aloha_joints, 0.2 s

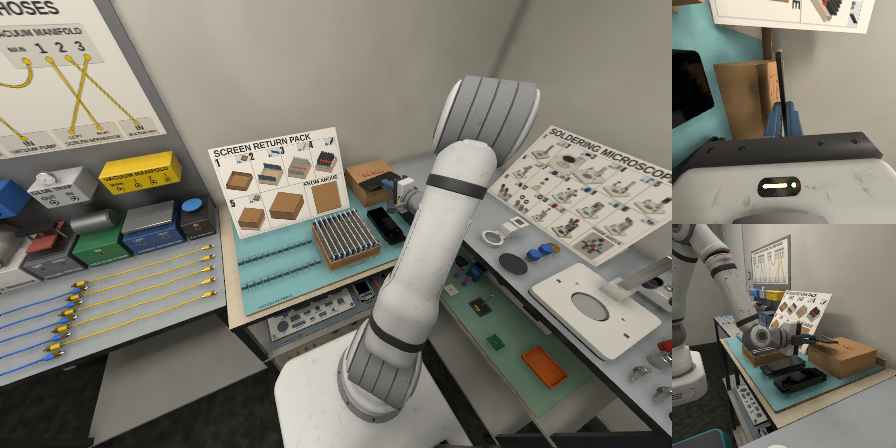R joints 51 26 128 118 65 -71, 534 -300 129, 98 7 -20, 20 8 98, 6. Torso joints 380. Base. Head -23 46. Camera -3 119 612, 64 -27 -72, -39 -92 0
[0.886, 0.460, 2.233, 2.056, 1.128, -1.237, 0.05, 0.380, 0.000, 0.000, 0.000, -0.399, 0.809]

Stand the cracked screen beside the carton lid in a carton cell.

[0.874, 0.392, 2.244, 1.913, 1.046, -1.230, 0.04, 0.380, 0.000, 0.000, 0.000, -0.399, 0.809]
